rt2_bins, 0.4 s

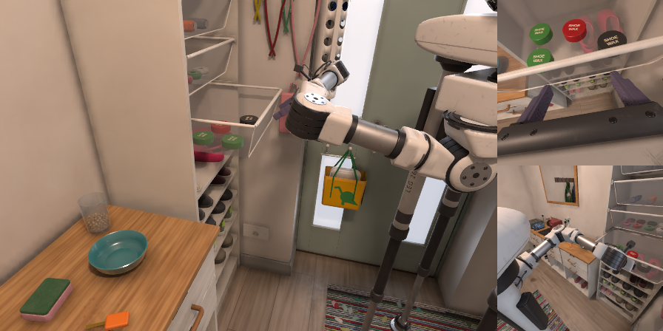R 349 -561 288, 54 -55 -64, -71 -70 1, 94. Camera 968 304 650, -43 -76 -48, -87 49 1

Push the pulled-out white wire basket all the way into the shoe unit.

0 143 113 128 128 128 128 36
